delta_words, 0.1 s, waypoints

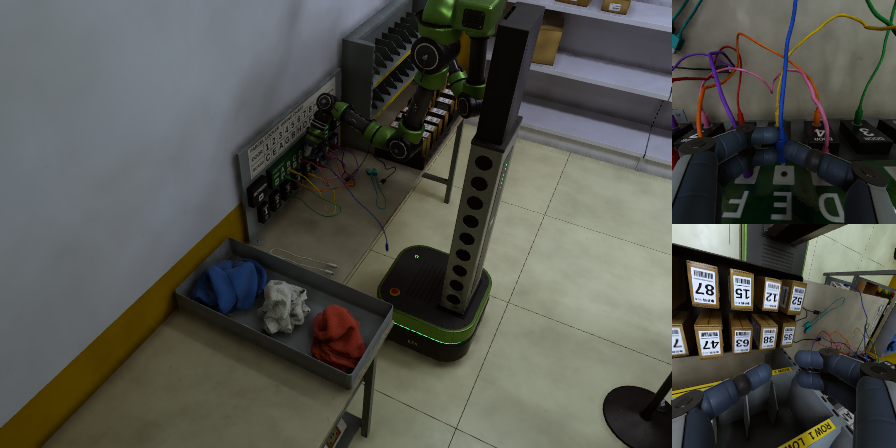R 379 1176 2218, -31 88 -36, -20 -43 -88, 22, tips 0 -20 130, 12 18 131, -12 19 130. L -75 1302 1848, -5 99 10, -60 5 -80, 3, tips 0 8 127, 12 -13 130, -12 -12 131. Base. Camera 1490, 1 67 74, 100 -1 0

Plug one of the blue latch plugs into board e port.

R near 1 close 1t500500500i500500500m500500500 L left 4 away 2 tipaway 0 close 3t500492495i500508496m500510495 B500499500
